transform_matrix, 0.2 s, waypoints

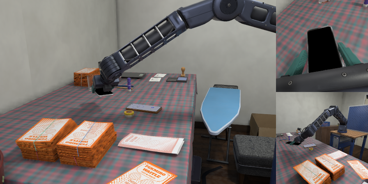R 1172 51 97, 50 -63 -59, -79 -62 0, 76. Camera 693 1148 404, 25 -93 -26, -97 -26 -2
matrix: 0.365 -0.787 0.497 1.172 -0.468 -0.617 -0.633 0.051 0.805 -0.002 -0.594 0.097; gripper: 0.076

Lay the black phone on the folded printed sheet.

matrix: 0.424 -0.703 0.571 1.123 -0.420 -0.711 -0.564 0.099 0.803 -0.001 -0.597 0.117; gripper: 0.070
